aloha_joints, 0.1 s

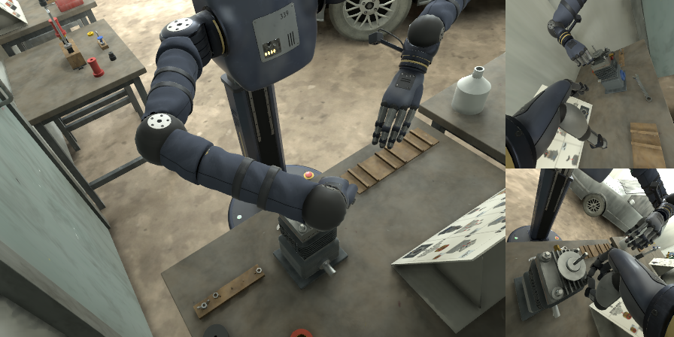R joints 92 36 -104 71 137 -86 -103, 522 -164 204, -4 6 -100, -66 75 8, 0, tips 14 38 104, 19 56 106, 7 45 64, -10 42 57, -23 41 52. L joints 82 57 -86 126 81 -43 9, 439 75 248, 4 -19 -98, -47 87 -18, 96, tips 15 14 122, 21 -109 123, 4 -109 124, -13 -109 121, -28 -107 100. Torso joints 704. Base. Camera 896 -456 894, -63 25 -74, 52 84 -16
[1.438, 0.992, -1.507, 2.191, 1.422, -0.747, 0.161, 1.00, 0.015, 0.014, 0.122, 0.021, -0.109, 0.123, 0.004, -0.109, 0.124, -0.013, -0.109, 0.121, -0.028, -0.107, 0.100, 1.605, 0.620, -1.810, 1.239, 2.391, -1.493, -1.795, 0.00, 0.014, 0.038, 0.104, 0.019, 0.056, 0.106, 0.007, 0.045, 0.064, -0.010, 0.042, 0.057, -0.023, 0.041, 0.052, 0.704, 0.000, 0.000, 0.000]

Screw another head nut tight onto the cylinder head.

[1.439, 0.990, -1.506, 2.186, 1.428, -0.748, 0.156, 1.00, 0.015, 0.015, 0.122, 0.021, -0.108, 0.123, 0.004, -0.109, 0.124, -0.013, -0.110, 0.121, -0.028, -0.107, 0.099, 1.591, 0.649, -1.809, 1.273, 2.389, -1.423, -1.722, 0.00, 0.020, 0.058, 0.092, 0.023, 0.038, 0.094, 0.007, 0.045, 0.063, -0.011, 0.043, 0.057, -0.022, 0.041, 0.052, 0.704, 0.000, 0.000, 0.000]
